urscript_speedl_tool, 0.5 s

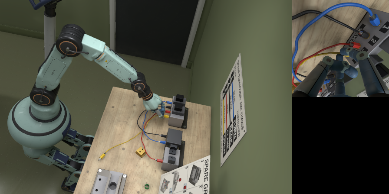R 185 1089 804, 54 84 -10, 82 -55 -16, 14, tips 0 28 103, 8 3 145, -8 2 146. Camera 1137, 7 76 64, 100 -10 0

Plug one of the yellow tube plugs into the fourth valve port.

speedl(in_tool([-0.001, 0.028, 0.010, 0.00, 0.00, 0.00]), a=5)
rq_move(235)
set_thumb([0.000, 0.000, -0.004])
set_index([0.000, 0.000, 0.000])
set_middle([0.000, 0.000, 0.000])
